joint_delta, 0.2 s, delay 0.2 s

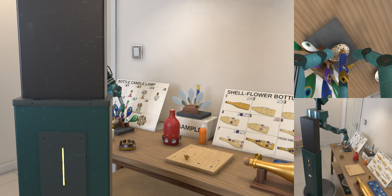R joints 0 54 27 -38 -95 -73, 604 -69 114, -3 1 -100, 29 96 0, 43, tips 0 -31 152, 26 15 152, -25 14 152. Torso joints 693. Base. Camera -810 -168 424, 99 -6 -16, -6 -100 2

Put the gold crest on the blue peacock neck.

R500495519499490492511t500496500i505503500m494503500 B500500500
